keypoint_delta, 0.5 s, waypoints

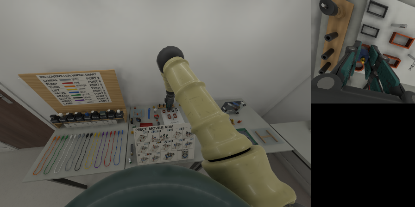R 136 794 731, 0 100 0, 19 0 -98, 19. Base. Head -5 45. Camera 854, 0 71 71, 100 0 0

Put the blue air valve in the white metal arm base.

R502508500504501479497501516 B500500500
